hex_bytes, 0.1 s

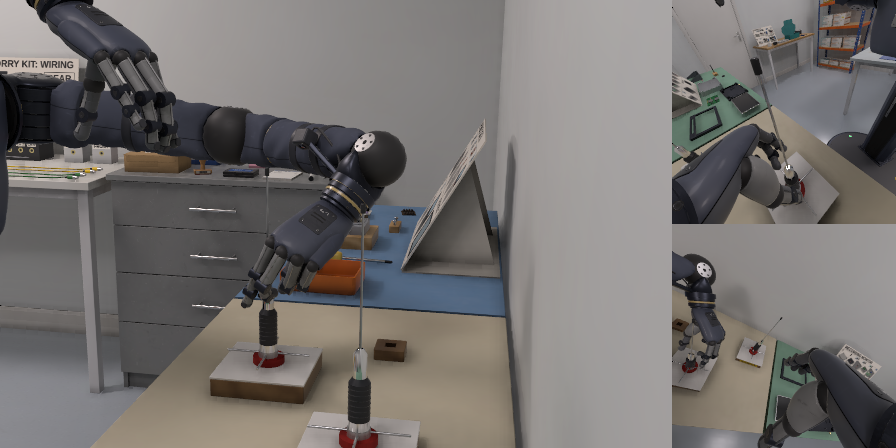R -221 102 836, 0 100 0, 89 0 -45, 96, tips 15 -12 123, 21 106 124, 4 106 125, -13 107 122, -28 104 102. L -82 322 986, -38 90 22, 51 1 86, 45, tips 14 -12 127, 19 -86 128, 5 -57 112, -10 -42 59, -21 -41 53. Camera 450, 0 23 97, 100 -1 0

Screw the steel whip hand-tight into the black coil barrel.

8027FF8008008007FF0008008008008008008008008008008008008008008008008028028018008007FF0008008008008127FD7F780D7ED7FF800800800800800800
